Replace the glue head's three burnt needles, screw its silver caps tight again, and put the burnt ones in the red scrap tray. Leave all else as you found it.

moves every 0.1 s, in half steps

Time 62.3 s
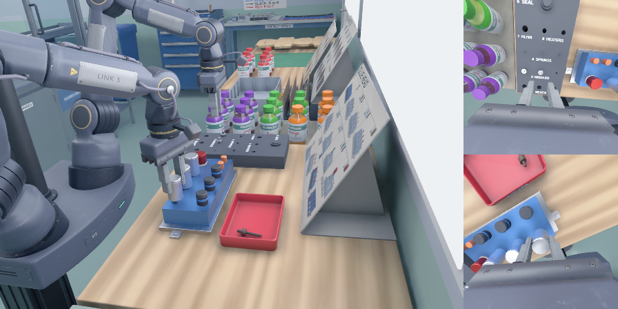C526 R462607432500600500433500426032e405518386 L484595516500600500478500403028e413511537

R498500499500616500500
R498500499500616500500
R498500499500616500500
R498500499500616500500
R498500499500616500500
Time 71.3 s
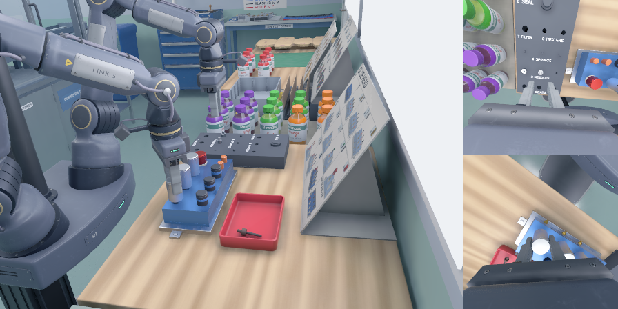C526 R462607432500600500468500595033e401513397 L484595516500600500478500403028e413511537

R498500499498616499500
R498500499500616500500
R498500499500616500500
R498500499498618499500
R498500499500614500500
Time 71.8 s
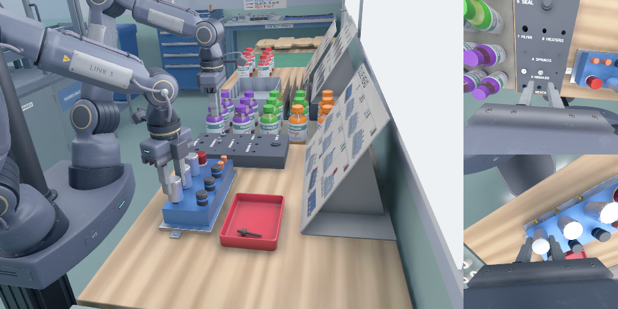C526 R462607432500600500566499575033e400511403 L484595516500600500478500403028e413511537

R498500499500612500500
R498500499499616502500
R498500499500614500500
R498500499500614500500
R498500499500614500500
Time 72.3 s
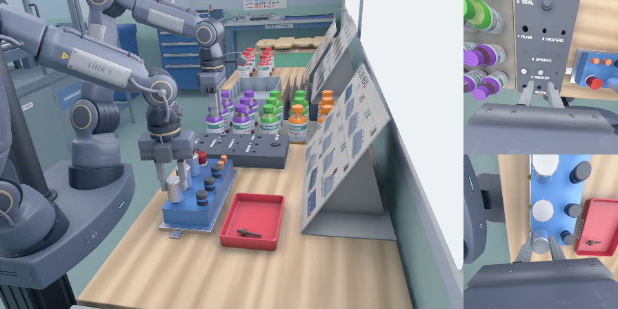C526 R462608432501600500598499481033e398510409 L484595516500600500478500403028e413511537

R498500499500616500500
R498500499500618500500
R498500499500604500500
R498500499500582500500
R498500499500554500510
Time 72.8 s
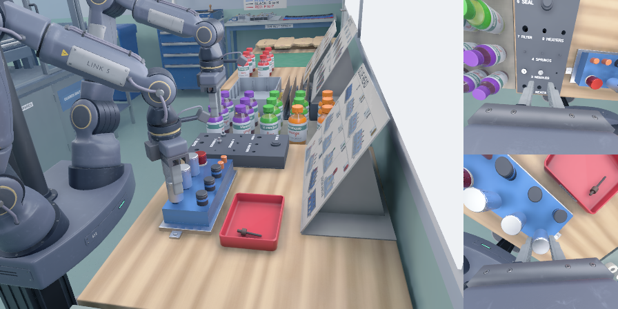C526 R462608432500600500547500412033e396509416 L484595516500600500478500403028e413511537

R498500499500524500500e498500516
hold
hold
hold
R497498500
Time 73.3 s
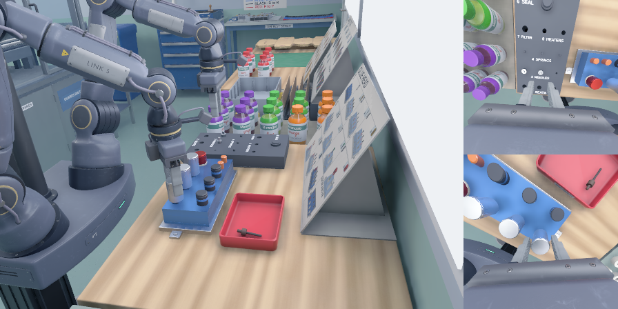C526 R463608431500600500542500409043e396509418 L484595516500600500478500403028e413511537

R497498500500480500500
R497498500500442500500
R498498499500410500500
R498498499500394500500
R498500499500388500500
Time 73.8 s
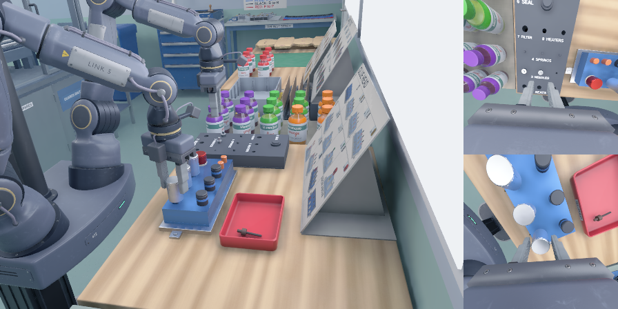C526 R463608432500600500589500455043e397509414 L484595516500600500478500403028e413511537

R497500500500386500500
R497498500500386500500
R497498500502384501500
R498500499502386501500
R498500499500384500500
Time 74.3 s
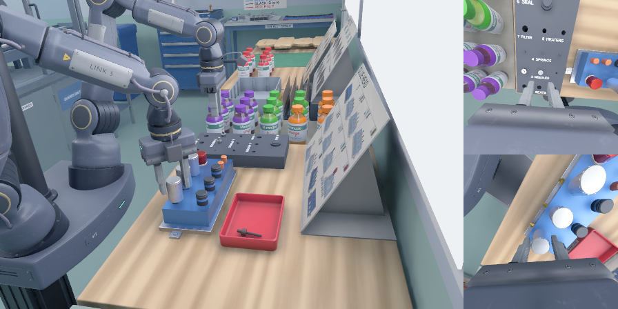C526 R463608432500600500584500554043e399511406 L484595516500600500478500403028e413511537

R497498500500384500500
R497498500500386500500
R498498499500386500500
R498500499500384500500
R498500499500384500500
